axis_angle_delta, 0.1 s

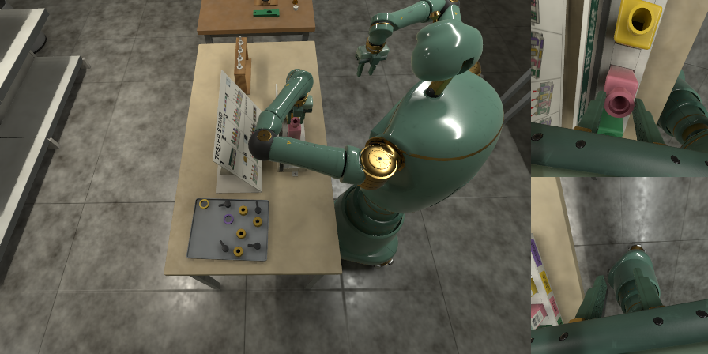R 371 -223 201, 0 0 -100, -58 -81 0, 40. L 443 128 151, 1 0 -100, -71 -70 -1, 39. Base. Camera 6 709 1071, 34 -31 -89, -72 -70 -3

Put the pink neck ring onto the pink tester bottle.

right position: 0.0 0.0 0.0; rotation: 0.64 0.55 -0.54 0.1
left position: 0.1 0.0 -0.3; gripper: 3.5
base: 0.0 0.0 0.0
